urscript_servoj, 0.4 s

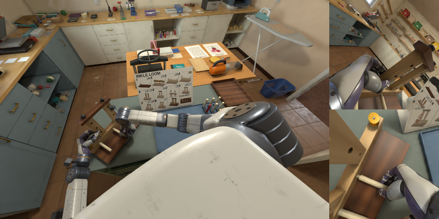R joints 28 13 -51 84 29 -84 124, 498 2 913, -4 67 -74, 26 -71 -65, 11, tips 15 34 124, 21 59 125, 4 61 125, -12 54 121, -28 56 109. L joints -1 16 -15 84 -50 18 151, 559 115 1001, 40 -91 -8, -92 -40 -1, 16, tips 15 -30 124, 19 -61 126, 4 -62 125, -12 -62 121, -27 -59 108. Torso joints 910. Base. Camera 104 -44 1610, 45 -34 -82, -61 -79 0
servoj([0.4972, 0.2254, -0.8936, 1.4695, 0.4996, -1.4649, 2.1664]) # right
rq_move(227) # right
set_thumb([0.015, 0.034, 0.124]) # right
set_index([0.021, 0.059, 0.125]) # right
set_middle([0.004, 0.061, 0.125]) # right
set_ring([-0.012, 0.054, 0.121]) # right
set_little([-0.028, 0.056, 0.109]) # right
servoj([-0.0166, 0.2840, -0.2607, 1.4575, -0.8778, 0.3220, 2.6303]) # left
rq_move(212) # left
set_thumb([0.015, -0.030, 0.124]) # left
set_index([0.019, -0.061, 0.126]) # left
set_middle([0.004, -0.062, 0.125]) # left
set_ring([-0.012, -0.062, 0.121]) # left
set_little([-0.027, -0.059, 0.108]) # left
set_torso([0.910])
set_base([0.000, 0.000, 0.0000])

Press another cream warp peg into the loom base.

servoj([0.5153, 0.2060, -0.8911, 1.4290, 0.5029, -1.4566, 2.1545]) # right
rq_move(255) # right
set_thumb([0.018, 0.050, 0.119]) # right
set_index([0.020, 0.048, 0.122]) # right
set_middle([0.004, 0.057, 0.123]) # right
set_little([-0.028, 0.057, 0.109]) # right
servoj([-0.0137, 0.2729, -0.2550, 1.4310, -0.8762, 0.3345, 2.6206]) # left
rq_move(252) # left
set_thumb([0.010, -0.059, 0.112]) # left
set_index([0.020, -0.040, 0.117]) # left
set_middle([0.004, -0.055, 0.123]) # left
set_ring([-0.012, -0.059, 0.120]) # left
set_base([0.000, 0.000, -0.0002])
